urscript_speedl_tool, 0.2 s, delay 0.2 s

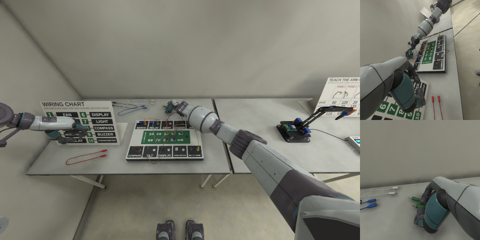R -114 742 721, -64 75 13, 19 0 98, 2, tips 26 41 131, 27 74 133, 9 54 88. L -500 510 301, 0 100 0, -82 0 -58, 6, tips 24 -40 133, 26 -77 135, 9 -54 92. Base. Head 0 51. Camera 740, 0 77 63, 100 0 0

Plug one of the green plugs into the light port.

speedl(in_tool([-0.006, -0.045, -0.001, 0.00, 0.00, 0.00]), a=5) # right
rq_move(235) # right
set_thumb([-0.002, -0.014, 0.002]) # right
set_index([-0.005, 0.029, 0.006]) # right
set_middle([0.000, 0.000, 0.006]) # right
speedl(in_tool([0.000, 0.000, 0.000, 0.00, 0.00, 0.00]), a=5) # left
rq_move(243) # left
set_thumb([0.000, 0.000, 0.000]) # left
set_index([0.000, 0.000, 0.000]) # left
set_middle([0.000, 0.000, 0.000]) # left
set_base([0.000, 0.000, 0.00])
set_head([0.00, 0.00])
